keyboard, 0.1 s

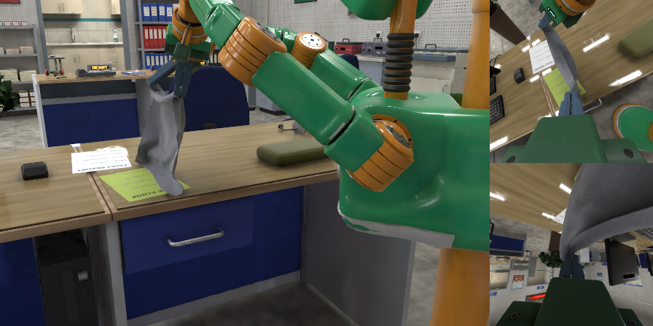R -227 111 1100, -76 52 39, -49 -7 -87, 2. L -131 110 883, -24 80 55, 97 22 11, 2. Camera 476, 0 29 96, 100 1 0

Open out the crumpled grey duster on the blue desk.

R> d14 f14 w7 k1 l3 x2 L> d14 f14 w8 k1 l2 x2
